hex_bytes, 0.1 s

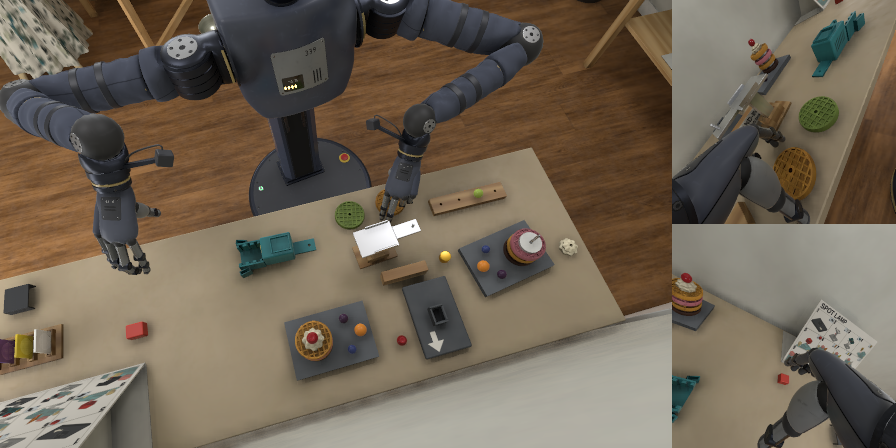R -379 708 259, 0 100 0, -5 0 -100, 96, tips 15 -12 123, 21 106 124, 4 106 125, -13 107 122, -28 104 102. L 128 904 442, 0 100 0, 30 0 95, 96, tips 15 11 124, 24 -104 124, 7 -104 125, -10 -40 66, -22 -39 59. Camera 932, -2 92 38, 100 2 0

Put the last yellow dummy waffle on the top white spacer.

8008008008008008000008008008008008008008008008008008008008008008008007FD82D800800800000800800800800800800800800800800800800800800800
